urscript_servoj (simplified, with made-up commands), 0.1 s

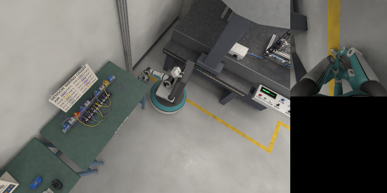R joints 7 93 68 -53 57 16, 470 -217 13, -39 -63 -67, 78 15 -60, 24, tips 0 23 110, 12 -7 146, -16 -18 81, -9 9 145, -23 -7 146. Torso joints 149. Base. Camera -64 1126 2529, 15 -36 -92, -89 -46 3
servoj([0.1172, 1.6317, 1.1948, -0.9200, 0.9991, 0.2852])
rq_move(216)
set_thumb([0.000, 0.023, 0.110])
set_index([0.012, -0.007, 0.146])
set_middle([-0.016, -0.018, 0.081])
set_ring([-0.009, 0.009, 0.145])
set_little([-0.023, -0.007, 0.146])
set_torso([0.149])
set_base([0.000, 0.000, 0.0000])

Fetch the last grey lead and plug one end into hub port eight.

servoj([0.1185, 1.6343, 1.1942, -0.9203, 0.9970, 0.2850])
set_thumb([0.000, 0.028, 0.100])
set_index([0.008, 0.002, 0.142])
set_middle([-0.013, -0.017, 0.093])
set_ring([-0.001, 0.007, 0.142])
